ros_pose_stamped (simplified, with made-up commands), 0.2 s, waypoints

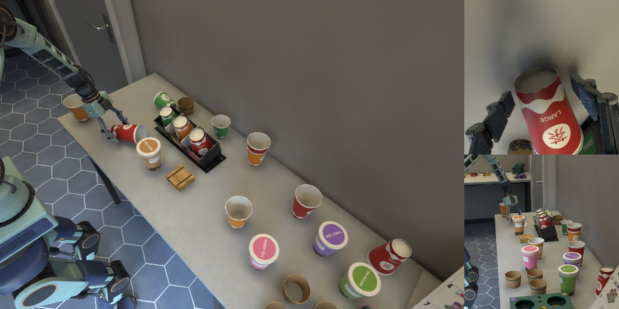R 464 225 35, 18 -33 -93, 87 49 0, 90. Base. Camera 175 -659 915, 49 40 -78, 69 -72 6
pose: {position: {x: 0.4640, y: 0.2249, z: 0.0347}, orientation: {x: 0.496, y: 0.847, z: -0.098, w: 0.166}}
gripper: {position: 0.0895}
base: {forward: 0.0000, left: 0.0000, turn_left: 0.000}

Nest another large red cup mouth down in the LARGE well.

pose: {position: {x: 0.4594, y: 0.2331, z: 0.0327}, orientation: {x: 0.491, y: 0.838, z: -0.120, w: 0.207}}
gripper: {position: 0.0565}
base: {forward: -0.0001, left: 0.0001, turn_left: 0.000}
